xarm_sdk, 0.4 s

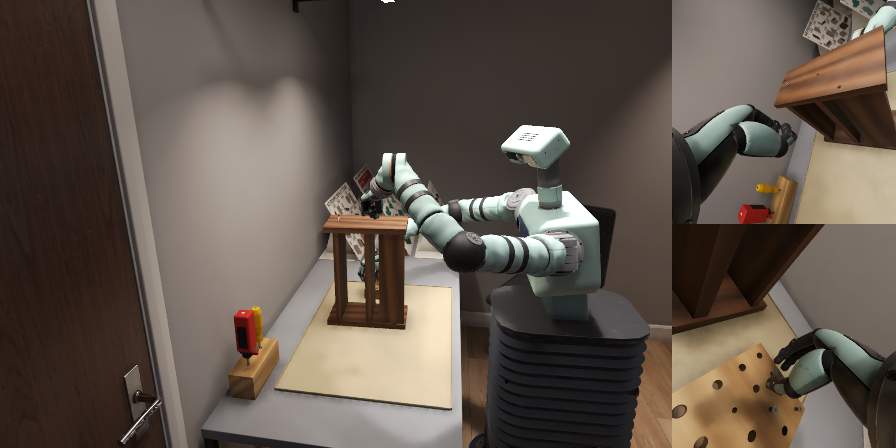R 609 -209 60, 0 0 -100, 97 25 0, 20, tips 13 23 104, 20 56 106, 5 56 105. L 548 163 407, 4 -3 -100, -77 64 -5, 0, tips 29 -54 86, 17 -35 53, 5 -33 53. Base. Camera 362 1445 821, 21 -93 -31, -98 -21 -4
right.set_servo_cartesian([609.1, -209.3, 60.1, -180.0, -0.2, 104.7])
right.set_gripper_position(208)
right.move_thumb(13.1, 23.4, 104.4)
right.move_index(20.1, 55.8, 105.6)
right.move_middle(5.3, 55.8, 105.1)
left.set_servo_cartesian([548.2, 163.3, 406.9, -176.9, 0.1, -130.0])
left.set_gripper_position(0)
left.move_thumb(28.7, -54.1, 86.0)
left.move_index(16.9, -35.2, 53.4)
left.move_middle(4.6, -33.5, 53.4)
base.move(0.0, 0.0, 0.0)

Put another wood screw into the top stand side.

right.set_servo_cartesian([609.4, -209.3, 54.8, -180.1, -0.2, 104.7])
right.set_gripper_position(213)
right.move_thumb(13.0, 23.6, 104.4)
right.move_index(20.1, 55.7, 105.6)
right.move_middle(5.4, 56.1, 105.2)
left.set_servo_cartesian([548.0, 163.4, 407.0, -176.9, 0.1, -130.0])
left.move_thumb(28.7, -54.5, 85.9)
left.move_index(17.4, -35.4, 53.9)
left.move_middle(4.6, -33.5, 53.3)
